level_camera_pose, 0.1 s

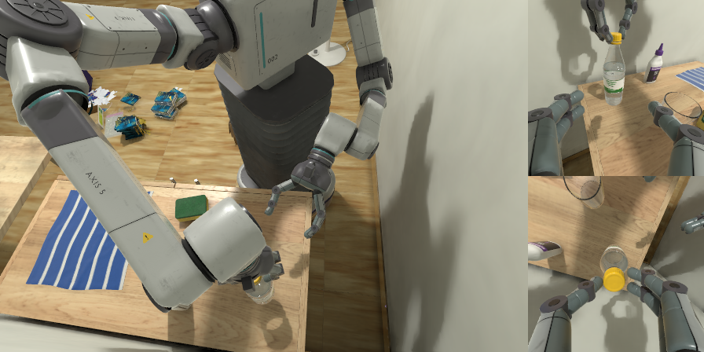R -80 550 104, 0 100 0, 97 0 23, 32, tips 0 -26 146, 12 23 147, -12 23 147. L -8 616 237, -50 37 -78, -84 0 54, 90, tips 0 54 146, 12 -53 147, -12 -53 147. Camera 769, -9 86 50, 99 11 0
R480637276500600500597500523032t500500500i500500500m500500500 L498654309450537422416500554090t500500500i500500500m500500500

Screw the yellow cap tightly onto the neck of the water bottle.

R480637276500600500597500523040t500496500i500504500m500504500
